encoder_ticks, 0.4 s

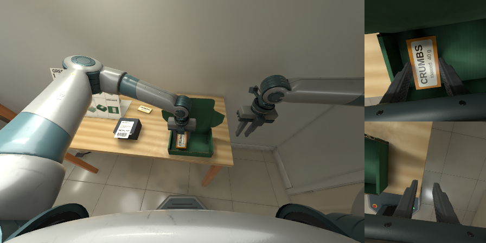R joints 99 60 -109 133 86 -79 77, 446 -291 971, 0 0 -100, -8 -100 0, 32. L joints 89 15 -112 113 80 -70 96, 471 2 870, 0 0 -100, -8 -100 0, 55. Torso joints 754. Base. Head 0 52. Camera 131 -2 1472, 61 0 -79, 0 -100 0
3178,2729,812,3559,3026,1148,2925,32,3060,2213,777,3333,2959,1246,3138,55,754,0,0,2048,2049,2639

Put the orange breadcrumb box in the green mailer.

3180,2729,814,3560,3029,1146,2924,32,3036,2206,754,3313,2930,1266,3138,69,752,0,0,2048,2048,2639
